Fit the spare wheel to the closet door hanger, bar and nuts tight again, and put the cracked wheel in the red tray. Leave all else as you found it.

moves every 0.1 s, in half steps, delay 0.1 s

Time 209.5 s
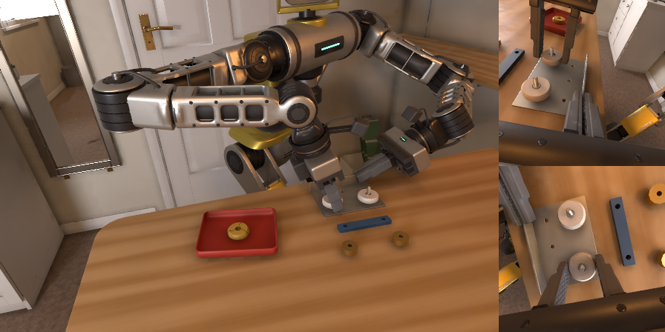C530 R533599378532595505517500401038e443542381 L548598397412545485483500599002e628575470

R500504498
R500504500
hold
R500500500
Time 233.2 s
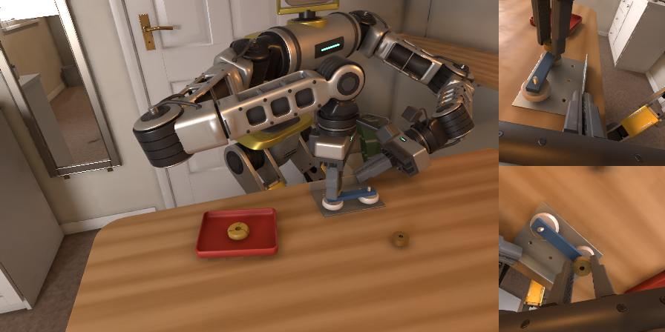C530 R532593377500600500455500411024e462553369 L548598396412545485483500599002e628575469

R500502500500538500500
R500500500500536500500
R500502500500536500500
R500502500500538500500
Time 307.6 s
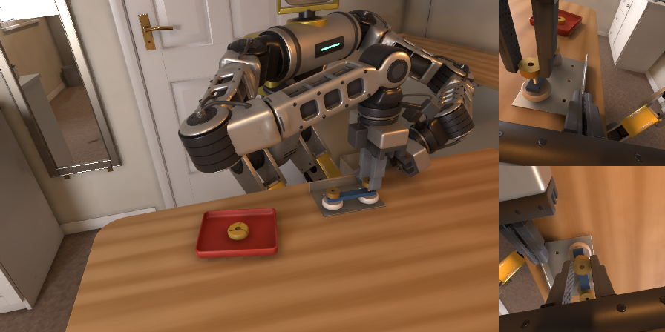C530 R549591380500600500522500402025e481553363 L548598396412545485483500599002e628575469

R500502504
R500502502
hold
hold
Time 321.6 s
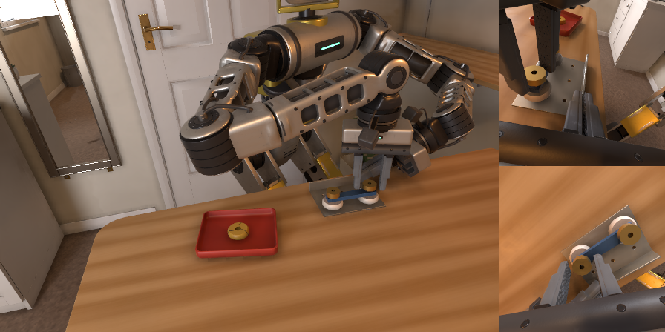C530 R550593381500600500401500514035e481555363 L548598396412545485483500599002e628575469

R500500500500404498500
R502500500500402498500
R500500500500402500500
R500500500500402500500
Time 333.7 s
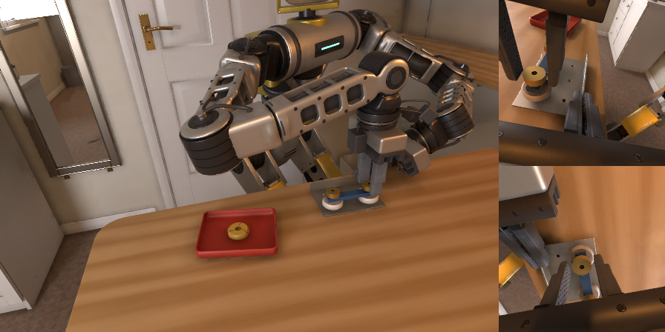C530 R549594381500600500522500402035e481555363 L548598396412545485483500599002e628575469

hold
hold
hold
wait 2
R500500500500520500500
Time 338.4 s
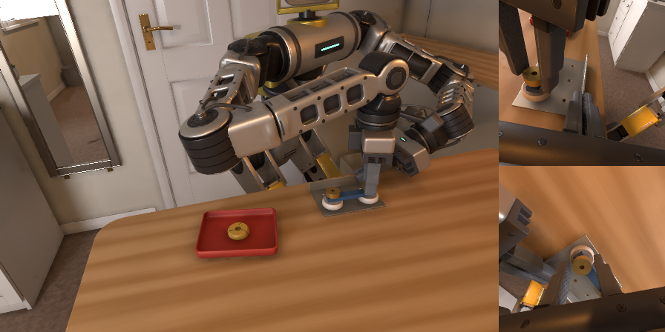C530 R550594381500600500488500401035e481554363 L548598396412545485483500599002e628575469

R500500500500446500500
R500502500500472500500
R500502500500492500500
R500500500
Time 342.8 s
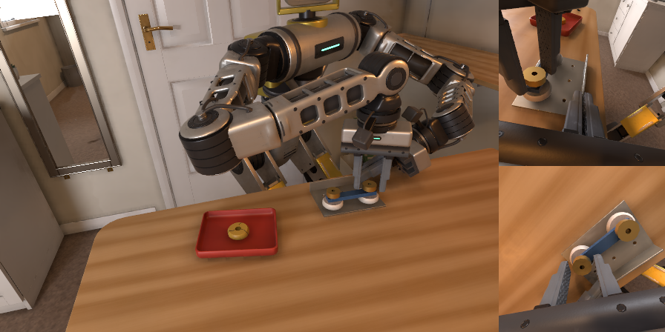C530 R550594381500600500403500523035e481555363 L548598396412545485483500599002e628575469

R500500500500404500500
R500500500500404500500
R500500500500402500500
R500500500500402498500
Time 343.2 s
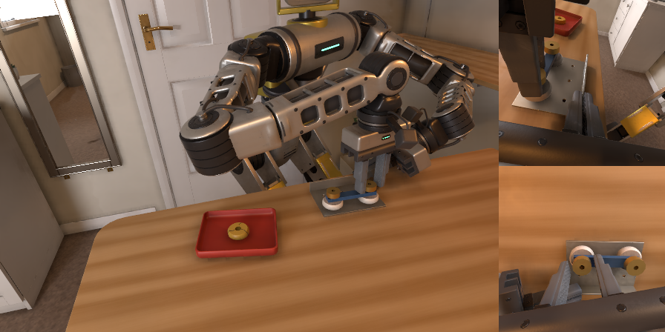C530 R550594381500600500418500443035e482555363 L548598396412545485483500599002e628575469

R500500500500402498500
R500500500500402500500
R500500500500404500500e502494500
R500500500500406500500
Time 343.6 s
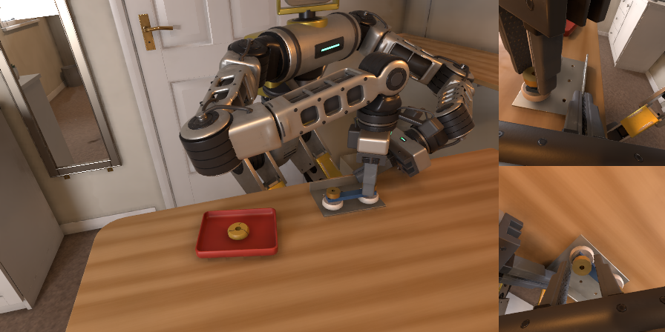C530 R550594381500600501470501405035e481555363 L548598396412545485483500599002e628575469

R500500500500424500500
R500500500500446500500
R500500500500470498500
hold
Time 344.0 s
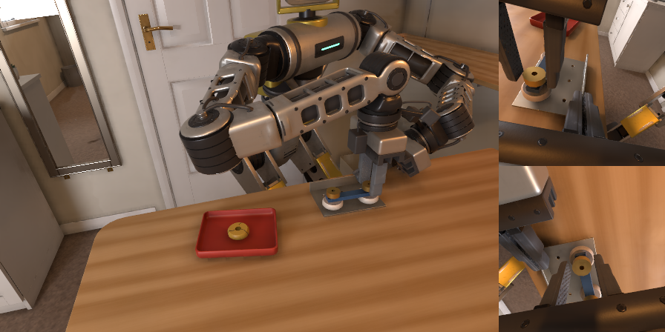C530 R550594381500600501521501402035e481554363 L548598396412545485483500599003e628575469

hold
hold
R500500500500500500466
hold
hold
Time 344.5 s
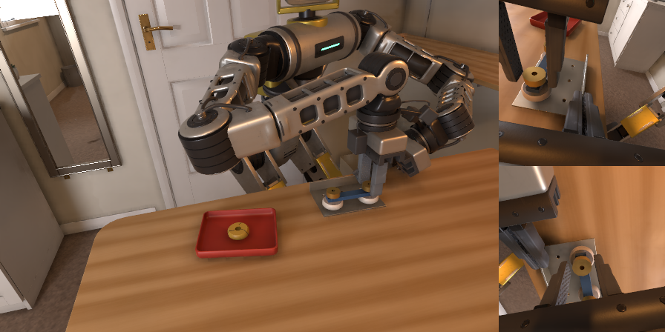C530 R550594381501600501523500403030e481554363 L548598396412545485483500599003e628575469

hold
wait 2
R500500500500522500500
R500500500500546500500
R500500500500568502500
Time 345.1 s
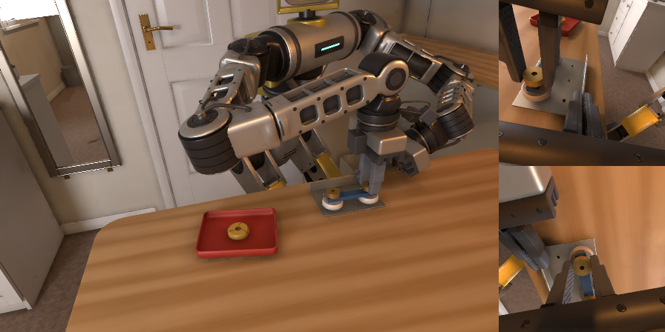C530 R550594381501600501516500401025e481554363 L548598396412545485483500599003e628575469

R500500500500588502500
R500500500500596500500
R500500500500596500500e500496500
R500500500500598500500
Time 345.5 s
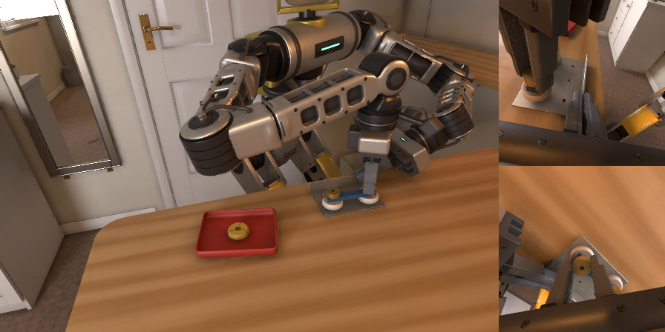C530 R550594381500600500455500410025e481555363 L548598396412545485483500599003e628575469

R500500500500598500500
R500500502500598500500
R500500502500598500500
R500500502500596500500
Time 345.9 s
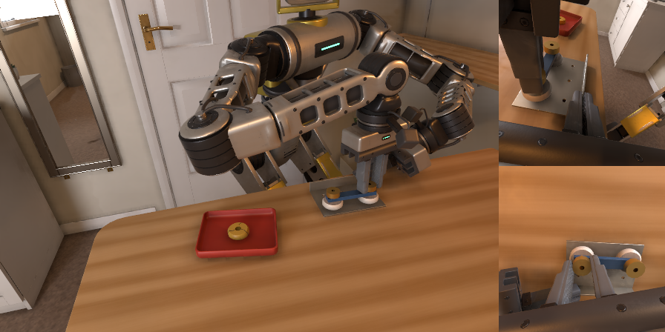C530 R550594380500600500406500465025e481555363 L548598396412545485483500599003e628575469

R500498500502596500500
R502498500502598500500e498494498
R502500500500594500500
R502498500500576500500
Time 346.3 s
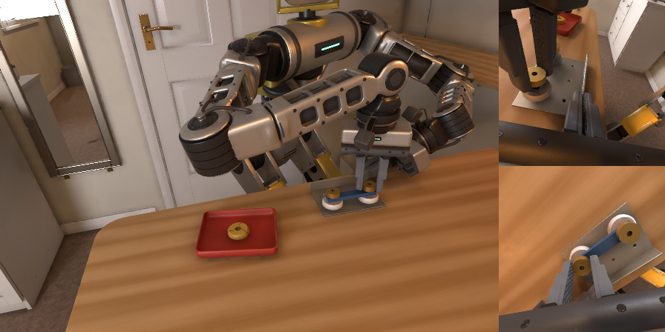C530 R549594380500600500407500538025e481555363 L548598396412545485483500599003e628575469

R500498500500554500500
R500498500500530500500
hold
hold
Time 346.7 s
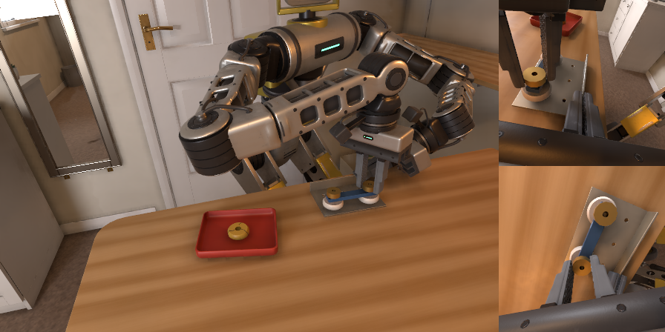C530 R550594380500600500432500573025e481555363 L548598396412545485483500599002e628575469

R500498500500500500514
R500498500500500500510
hold
hold
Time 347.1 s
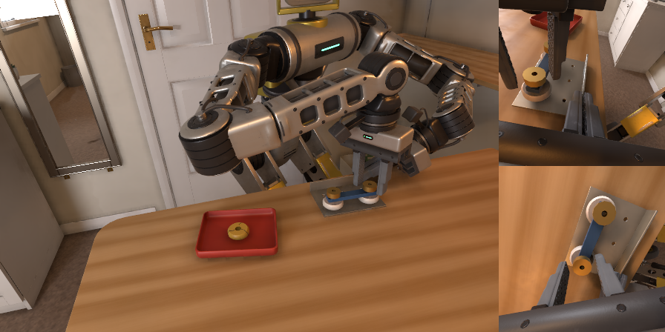C530 R550594380500600500432500573035e481555363 L548598396412545485483500599002e628575469

hold
hold
R500502502500494500500
R500502502500486500500
R500500500500478500500
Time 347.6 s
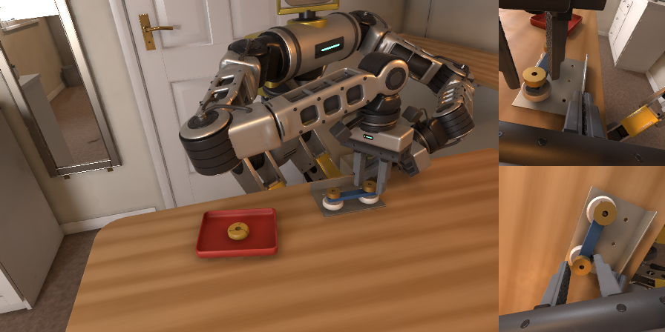C530 R550594381500600500430500571035e481555363 L548598396412545485483500599002e628575469

R500500500500466500500
R500500500500440500500
R500500500500414500500
R500500500500404500500
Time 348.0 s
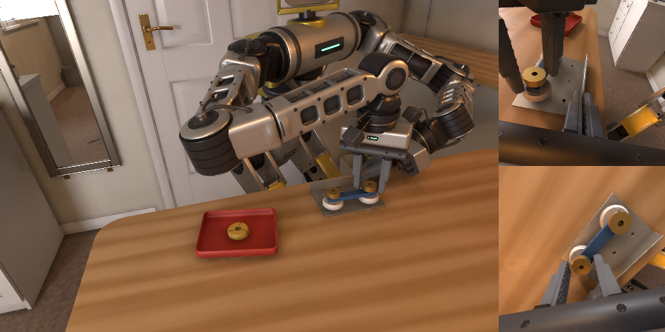C530 R550594381500600500409500541035e481555363 L548598396412545485483500599002e628575469

R500500500500402500500
R500500500500402500500
R500500500500404500500
R500500500500404500500
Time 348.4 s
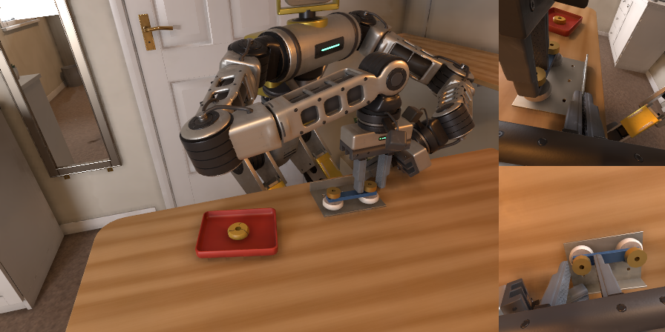C530 R550594381500600500405500467035e481555363 L548598396412545485483500599002e628575469

R500500500500402498500
R500500500500402498500e496492500
R500500500500404500500
R500500500500404500500
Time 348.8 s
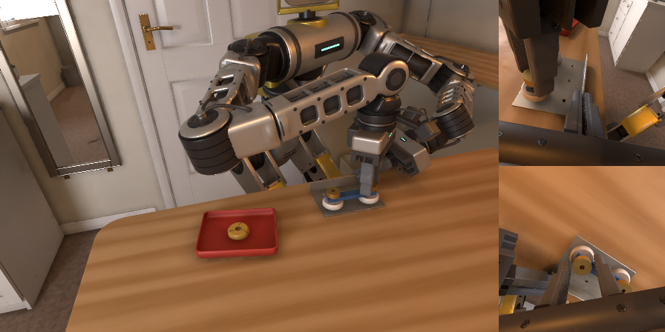C530 R550594381500600500453501412035e481554363 L548598396412545485483500599002e628575469

R500500500500406500500
R498498500500422500500
R500498500500444500500
R500500500500472500500
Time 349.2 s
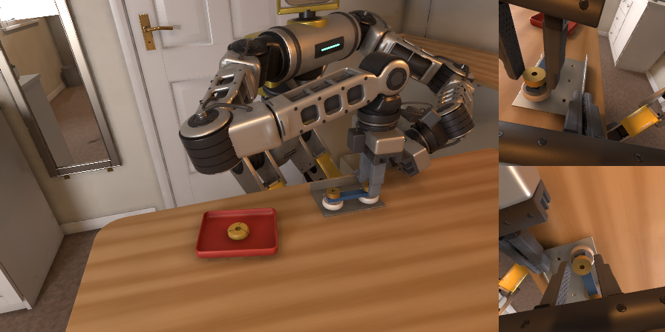C530 R550594381500600501515501401035e481554363 L548598396412545485483500599003e628575469

R500500500500492500500
hold
hold
R500500500500500500465
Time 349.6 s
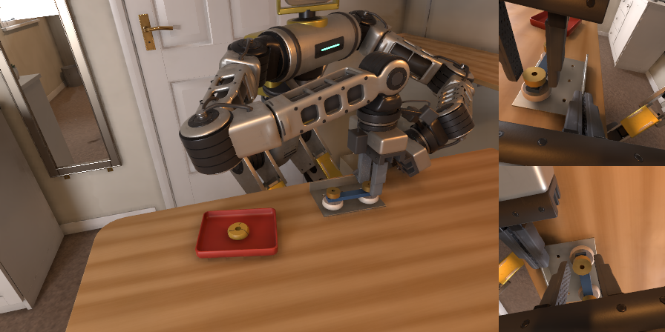C530 R550594381500600500522501403035e481554363 L548598396412545485483500599003e628575469

hold
hold
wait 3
R500500500500522500500
R500500500500546500500
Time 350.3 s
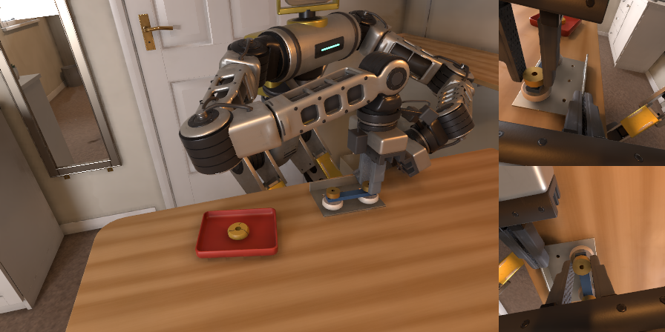C530 R550594381500600500520500402025e481554363 L548598396412545485483500599003e628575469

R500500500500568500500
R500500500500588500500
R500500500500596500500
R500500500500596500500e498496500
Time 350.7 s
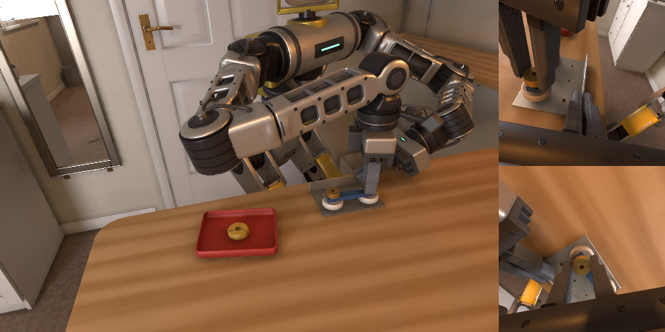C530 R550594381500600500473500404025e481555363 L548598396412545485483500599003e628575469

R500500500500596500500
R500500500500598500500
R500500500500598500500
R500500500500598500500
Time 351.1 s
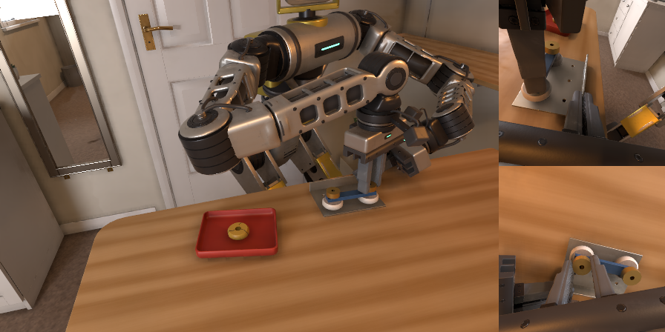C530 R550594381500600500415500448025e481554363 L548598396412545485483500599002e628575469

R500500500500598500500
R500502500500598500500
R500500500500598500500
R500500500502594500500e500496500
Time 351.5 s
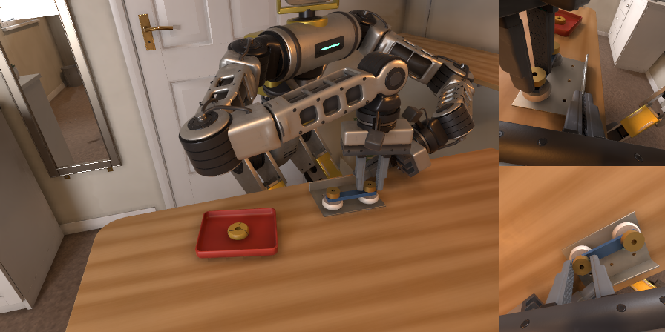C530 R549594381500600500402500520025e481555363 L548598396412545485483500599003e628575469

R500500500502576500500
R500500500500554500500
R500500500500530502500
hold
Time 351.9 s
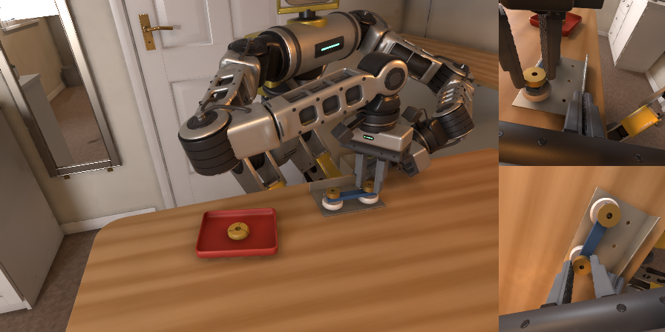C530 R549594381501600500429500570025e481555363 L548598396412545485484500599002e628575469

hold
R502500500500500500515
R502500500500500500510
hold
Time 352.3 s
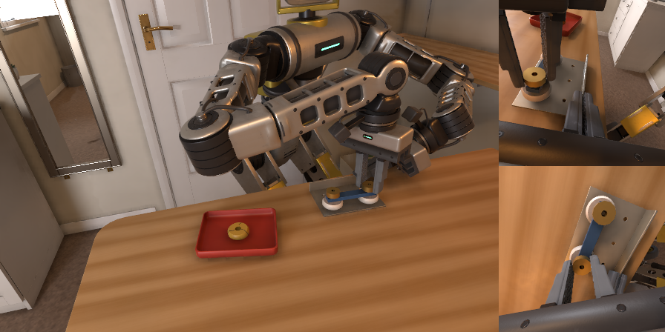C530 R549594381500600500432500574033e481555363 L548598396412545485483500599002e628575469

hold
hold
hold
R500500500500494500500
R500502500500486500500
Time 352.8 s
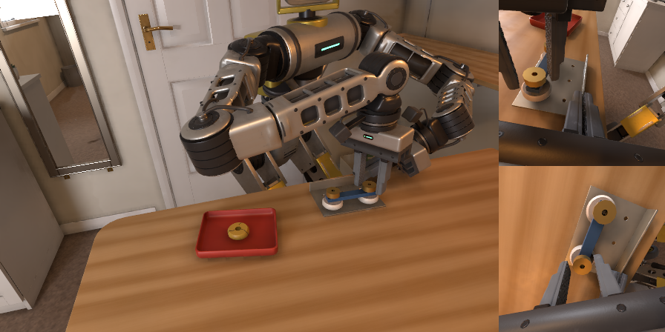C530 R550594381500600500432500573035e482555363 L548598396412545485483500599002e628575469

R500502500500476500500
R498500500500464500500
R498498500500440500500
R500500500500416500500
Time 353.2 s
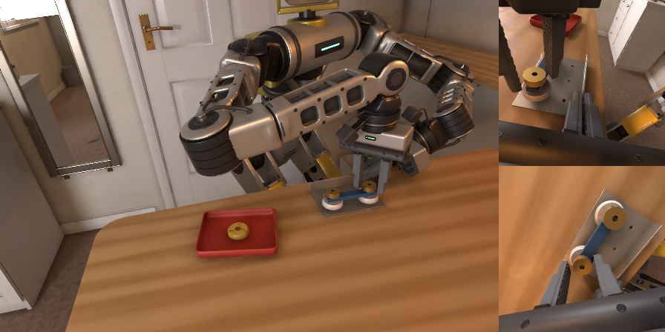C530 R549594381500600500416500555035e481555363 L548598396412545485483500599002e628575469

R502500500500406500500
R500500500500402500500
R500500500500402500500
R500500500500402500500
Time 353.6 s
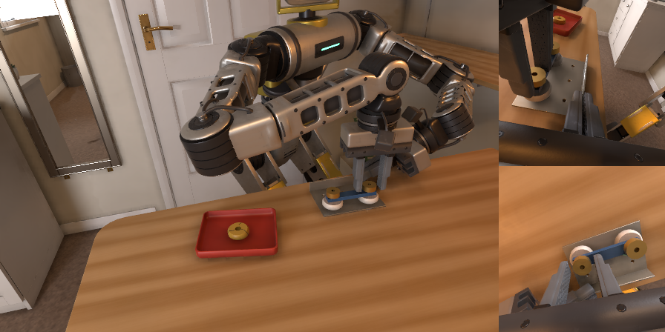C530 R550594381500600500401500486035e481555363 L548598396412545485483500599002e628575469

R500500500500402500500e494492498
R500500500500404498500
R500500500500404500500
R500500500500402500500
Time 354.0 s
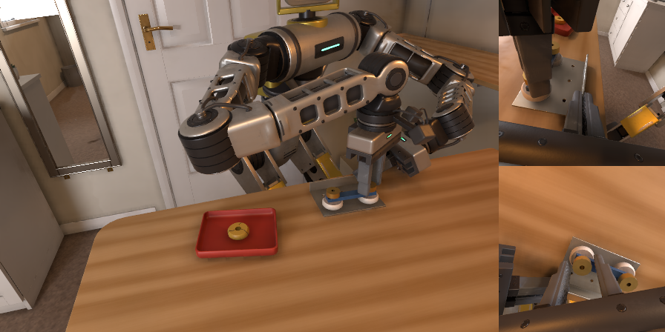C530 R550594381500600500437500422035e481554363 L548598396412545485483500599003e628575469

R500500500500402500500
R500500500500406500500
R500500500500424500500
R500500500500446500500
